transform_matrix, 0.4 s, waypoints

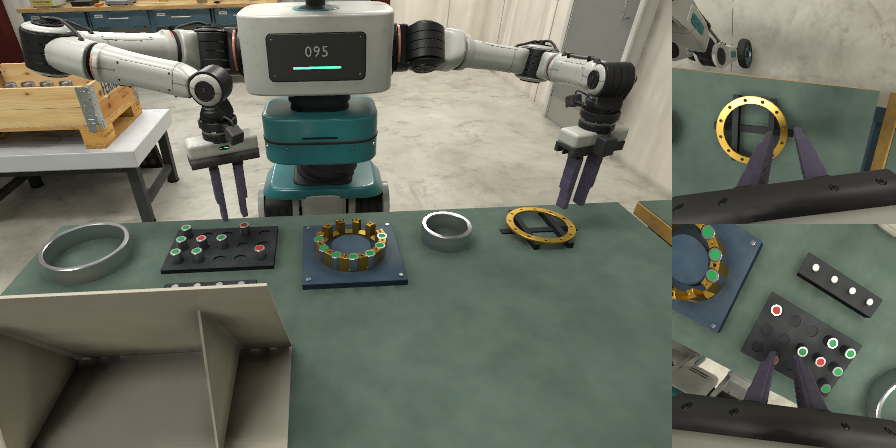R 312 -181 942, 1 1 -100, 40 -92 0, 29. L 277 546 927, 0 0 -100, -28 96 0, 34. Base. Camera 1078 24 1405, -84 1 -55, 2 100 -2
right matrix: 0.918 0.396 0.007 0.312 0.396 -0.918 0.007 -0.181 0.009 -0.004 -1.000 0.942; gripper: 0.029
left matrix: -0.959 -0.282 0.001 0.277 -0.282 0.959 -0.005 0.546 0.000 -0.005 -1.000 0.927; gripper: 0.034
base: 0.000 0.000 0.000

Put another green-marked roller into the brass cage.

right matrix: 0.853 0.523 0.004 0.293 0.523 -0.853 -0.002 -0.295 0.002 0.004 -1.000 0.929
left matrix: -0.959 -0.282 0.001 0.277 -0.282 0.959 -0.004 0.546 0.000 -0.004 -1.000 0.928
